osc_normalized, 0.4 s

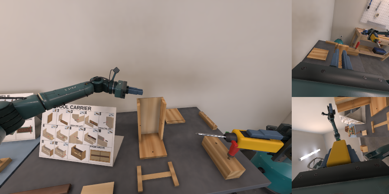R 376 -265 301, 1 100 0, 0 0 -100, 42. L 591 114 332, 25 -94 -23, -97 -26 0, 10. Base. Head 9 29. Camera 119 13 565, 87 13 -48, 15 -99 0

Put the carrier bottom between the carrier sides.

[0.000, 0.000, 0.000, 0.000, 0.000, 0.000, 0.42, -0.014, 0.003, 0.070, 0.000, 0.000, 0.000, 0.81, 0.000, 0.000, 0.000, 0.000, 0.000]
